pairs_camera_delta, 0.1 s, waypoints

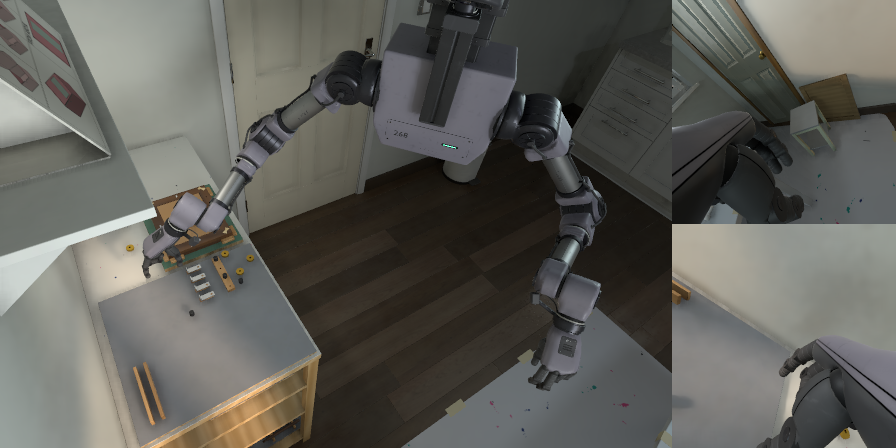R -515 130 1248, -11 70 71, -89 25 -38, 52, tips 15 1 124, 25 93 126, 5 44 75, -11 40 66, -27 37 60. L 479 353 1007, -9 68 73, 31 -68 66, 34, tips 15 -23 124, 23 -71 125, 5 -71 125, -11 -40 66, -27 -38 60. Base. Camera 1142, 8 -67 -73

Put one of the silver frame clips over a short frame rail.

R: position x=+23 y=+3 z=+0 rotation rx=-0.5 ry=+3.5 rz=+4.4 grip=-8 thumb thumb_x=+0 thumb_y=+8 thumb_z=+0 index index_x=+0 index_y=-3 index_z=+0 middle middle_x=+0 middle_y=+0 middle_z=+0 ring ring_x=+0 ring_y=+0 ring_z=+0 little little_x=+0 little_y=+1 little_z=-1 | L: position x=+0 y=+0 z=+0 rotation rx=-0.5 ry=+0.6 rz=+0.5 grip=+1 thumb thumb_x=+0 thumb_y=+0 thumb_z=+0 index index_x=+0 index_y=+0 index_z=+0 middle middle_x=+0 middle_y=+0 middle_z=-1 ring ring_x=+0 ring_y=+0 ring_z=+0 little little_x=+0 little_y=+0 little_z=-1 | base forward=+0 left=+0 turn_left=+0.0
